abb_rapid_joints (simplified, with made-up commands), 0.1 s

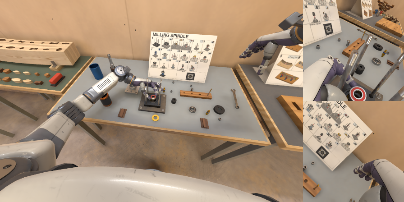R joints 67 57 -31 101 68 -96 19, 570 -347 293, 0 0 -100, 99 17 0, 96, tips 15 -12 123, 21 106 124, 4 106 125, -13 107 122, -28 104 102. L joints 48 31 -49 73 113 -72 -9, 536 58 63, -62 -56 -56, -67 74 0, 58, tips 16 -24 124, 15 -69 125, 4 -125 114, -16 -117 109, -32 -101 97. Torso joints 605. Camera 124 10 549, 61 8 -79, 13 -99 0
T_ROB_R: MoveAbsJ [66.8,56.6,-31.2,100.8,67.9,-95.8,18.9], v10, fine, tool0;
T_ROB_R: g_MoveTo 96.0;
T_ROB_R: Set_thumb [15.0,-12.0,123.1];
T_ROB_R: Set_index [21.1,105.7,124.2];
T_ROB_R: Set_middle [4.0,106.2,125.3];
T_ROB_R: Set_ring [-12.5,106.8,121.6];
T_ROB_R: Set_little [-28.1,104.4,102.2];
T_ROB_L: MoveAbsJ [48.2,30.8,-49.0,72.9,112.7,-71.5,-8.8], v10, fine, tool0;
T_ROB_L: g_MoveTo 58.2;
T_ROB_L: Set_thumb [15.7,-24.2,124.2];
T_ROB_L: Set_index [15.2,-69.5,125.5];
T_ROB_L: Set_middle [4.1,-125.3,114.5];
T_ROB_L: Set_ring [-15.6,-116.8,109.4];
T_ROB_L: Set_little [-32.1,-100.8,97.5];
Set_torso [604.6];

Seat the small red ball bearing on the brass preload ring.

T_ROB_R: Set_thumb [14.9,-11.9,123.1];
T_ROB_R: Set_index [21.1,105.6,124.3];
T_ROB_R: Set_middle [3.9,106.2,125.3];
T_ROB_R: Set_ring [-12.6,106.7,121.6];
T_ROB_R: Set_little [-28.1,104.3,102.2];
T_ROB_L: MoveAbsJ [48.1,30.7,-49.0,72.7,112.6,-71.5,-9.1], v10, fine, tool0;
T_ROB_L: g_MoveTo 43.1;
T_ROB_L: Set_thumb [16.2,-28.3,123.5];
T_ROB_L: Set_index [15.1,-65.0,125.1];
T_ROB_L: Set_middle [4.2,-125.5,114.4];
T_ROB_L: Set_ring [-15.7,-117.0,109.3];
T_ROB_L: Set_little [-32.2,-100.9,97.4];
